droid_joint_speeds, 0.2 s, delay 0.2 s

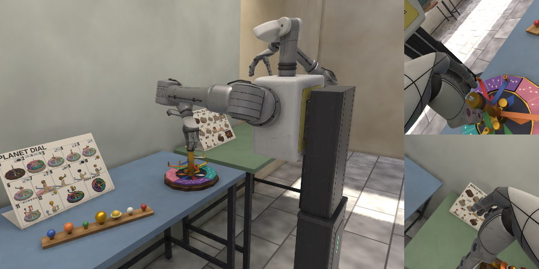R joints -9 90 58 122 98 -100 31, 408 -526 521, 0 0 -100, 100 0 0, 104, tips 9 -10 133, 25 112 135, 7 113 135, -11 113 131. L joints 92 14 -85 72 123 -105 -132, 552 -46 185, -2 1 -100, 88 -47 -2, 40, tips 14 -23 134, 26 -79 135, 7 -79 135, -11 -44 71. Torso joints 790. Base. Camera -329 1010 611, 58 -77 -26, -80 -60 -1

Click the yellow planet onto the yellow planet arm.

[0.00, 0.01, 0.00, 0.01, 0.00, 0.01, 0.01, 0.00, 0.000, 0.000, 0.000, 0.000, 0.000, 0.000, 0.000, 0.000, 0.000, 0.000, 0.000, 0.000, 0.05, 0.70, -0.03, 0.68, 0.28, 0.49, 0.67, 0.50, 0.000, 0.010, 0.000, 0.000, -0.010, 0.000, 0.000, -0.015, 0.000, 0.000, 0.000, 0.000, 0.001, 0.000, 0.000, 0.00]
